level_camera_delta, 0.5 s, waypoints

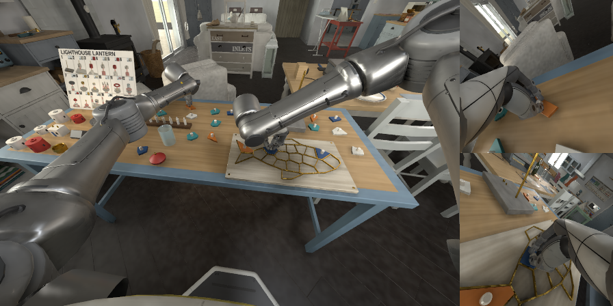R 165 415 445, 11 99 4, 93 -12 35, 2, tips 17 40 134, 26 58 135, 7 56 136, -12 47 61. L -234 429 820, -1 100 6, 18 7 -98, 3, tips 17 -39 134, 26 -59 135, 7 -57 135, -11 -45 61. Base. Head 7 45. Camera 442, 0 71 70, 100 0 0

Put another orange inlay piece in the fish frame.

R500500502500500500502t500498500i500501500m500501500r500500500 L510480494500505500497t499488496i499507497m500505498r500498499 B500500500
